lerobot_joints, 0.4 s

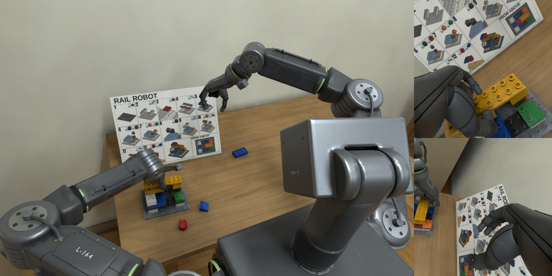R joints 119 31 -98 82 113 -64 1, 571 -59 335, 0 0 -100, 64 77 0, 41, tips 13 13 105, 20 66 105, 5 67 105, -8 34 55, -18 33 50. L joints 96 51 -104 115 62 -58 70, 520 140 101, -10 -14 -99, -99 11 8, 16, tips 14 -19 91, 14 -59 91, 5 -38 53, -8 -36 47, -18 -35 43. Torso joints 640. Base. Camera -57 245 789, 70 -32 -64, -38 -92 4
{"right_j1.pos": 118.6, "right_j2.pos": 31.4, "right_j3.pos": -97.8, "right_j4.pos": 81.8, "right_j5.pos": 112.7, "right_j6.pos": -63.6, "right_j7.pos": 0.9, "right_grip.pos": 51, "right_thumb_x.pos": 12.8, "right_thumb_y.pos": 12.6, "right_thumb_z.pos": 104.7, "right_index_x.pos": 20.1, "right_index_y.pos": 66.3, "right_index_z.pos": 105.5, "right_middle_x.pos": 5.1, "right_middle_y.pos": 66.7, "right_middle_z.pos": 104.8, "right_ring_x.pos": -8.0, "right_ring_y.pos": 33.7, "right_ring_z.pos": 55.3, "right_little_x.pos": -17.9, "right_little_y.pos": 33.0, "right_little_z.pos": 49.8, "left_j1.pos": 95.9, "left_j2.pos": 50.8, "left_j3.pos": -104.2, "left_j4.pos": 114.6, "left_j5.pos": 62.3, "left_j6.pos": -57.6, "left_j7.pos": 70.5, "left_grip.pos": 20, "left_thumb_x.pos": 13.9, "left_thumb_y.pos": -19.3, "left_thumb_z.pos": 90.7, "left_index_x.pos": 14.0, "left_index_y.pos": -58.9, "left_index_z.pos": 91.2, "left_middle_x.pos": 5.0, "left_middle_y.pos": -37.5, "left_middle_z.pos": 52.8, "left_ring_x.pos": -8.3, "left_ring_y.pos": -35.6, "left_ring_z.pos": 47.3, "left_little_x.pos": -18.1, "left_little_y.pos": -34.8, "left_little_z.pos": 43.1, "t1.pos": 639.9, "forward.pos": 0.0, "left.pos": 0.0, "turn_left.pos": 0.0}

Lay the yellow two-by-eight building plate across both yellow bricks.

{"right_j1.pos": 118.5, "right_j2.pos": 31.4, "right_j3.pos": -97.8, "right_j4.pos": 81.8, "right_j5.pos": 112.7, "right_j6.pos": -63.6, "right_j7.pos": 0.8, "right_grip.pos": 51, "right_thumb_x.pos": 12.6, "right_thumb_y.pos": 12.7, "right_thumb_z.pos": 104.7, "right_index_x.pos": 19.3, "right_index_y.pos": 66.1, "right_index_z.pos": 105.4, "right_middle_x.pos": 5.1, "right_middle_y.pos": 66.5, "right_middle_z.pos": 104.7, "right_ring_x.pos": -8.1, "right_ring_y.pos": 33.8, "right_ring_z.pos": 54.8, "right_little_x.pos": -17.7, "right_little_y.pos": 32.6, "right_little_z.pos": 49.4, "left_j1.pos": 93.2, "left_j2.pos": 52.6, "left_j3.pos": -103.3, "left_j4.pos": 113.6, "left_j5.pos": 63.1, "left_j6.pos": -52.3, "left_j7.pos": 70.5, "left_grip.pos": 1, "left_thumb_x.pos": 14.1, "left_thumb_y.pos": -26.6, "left_thumb_z.pos": 88.4, "left_index_x.pos": 15.0, "left_index_y.pos": -51.9, "left_index_z.pos": 89.3, "left_middle_x.pos": 5.0, "left_middle_y.pos": -37.6, "left_middle_z.pos": 52.8, "left_ring_x.pos": -8.4, "left_ring_y.pos": -35.9, "left_ring_z.pos": 47.2, "left_little_x.pos": -17.8, "left_little_y.pos": -34.8, "left_little_z.pos": 43.2, "t1.pos": 639.9, "forward.pos": 0.0, "left.pos": 0.0, "turn_left.pos": 0.0}
